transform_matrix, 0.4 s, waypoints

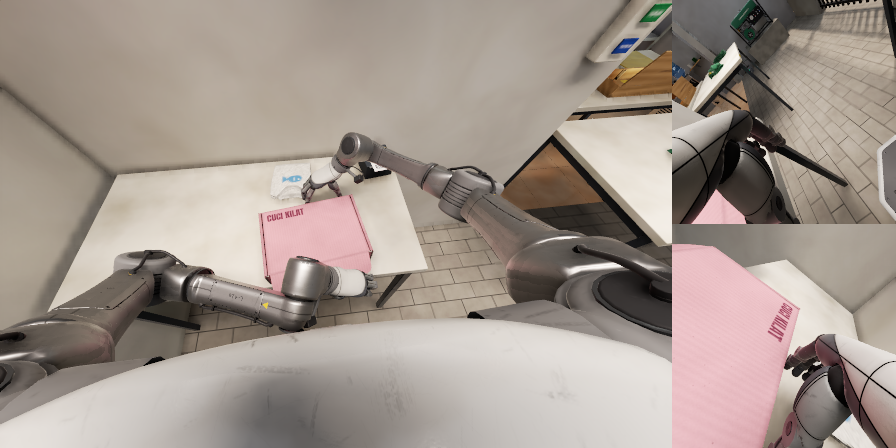R 626 -29 66, 0 0 -100, -3 100 0, 104, tips 9 -10 133, 25 113 134, 6 112 135, -12 113 132. L 279 -66 71, 14 2 -99, 5 100 2, 104, tips 9 10 133, 25 -111 135, 7 -112 136, -11 -113 132. Base. Camera 123 -9 723, 51 -7 -86, -13 -99 0
right matrix: -1.000 -0.026 -0.002 0.626 -0.026 1.000 -0.001 -0.029 0.002 -0.001 -1.000 0.066; gripper: 0.104; thumb: 0.009 -0.010 0.133; index: 0.025 0.113 0.134; middle: 0.006 0.112 0.135; ring: -0.012 0.113 0.132
left matrix: -0.989 0.047 0.138 0.279 0.049 0.999 0.017 -0.066 -0.137 0.024 -0.990 0.071; gripper: 0.104; thumb: 0.009 0.010 0.133; index: 0.025 -0.111 0.135; middle: 0.007 -0.112 0.136; ring: -0.011 -0.113 0.132
base: 0.000 0.000 0.000

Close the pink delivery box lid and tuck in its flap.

right thumb: 0.008 -0.010 0.133; ring: -0.011 0.113 0.132
left matrix: -0.989 0.046 0.140 0.281 0.049 0.999 0.018 -0.067 -0.139 0.024 -0.990 0.059; thumb: 0.008 0.010 0.133; index: 0.025 -0.113 0.135
